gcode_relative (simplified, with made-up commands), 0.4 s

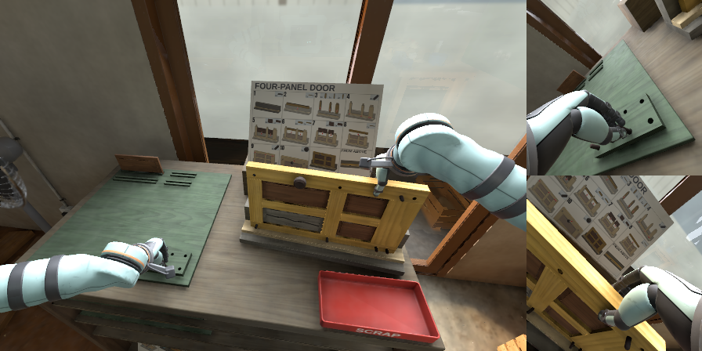R 566 -130 1094, 0 0 -100, 100 0 0, 17, tips 13 22 104, 20 52 106, 5 52 105. L 364 373 898, 4 4 -100, -92 -40 -6, 1, tips 13 -33 105, 20 -47 105, 6 -46 106. Base. Head 14 36. Camera 107 22 1459, 75 20 -63, 25 -97 -1

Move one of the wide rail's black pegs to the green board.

T1 G91 G1 X0.0 Y0.0 Z0.0 A0.0 B0.0 C0.0 S1.8
T2 G91 G1 X3.0 Y-0.3 Z-2.1 A0.0 B0.0 C0.0 S0.0
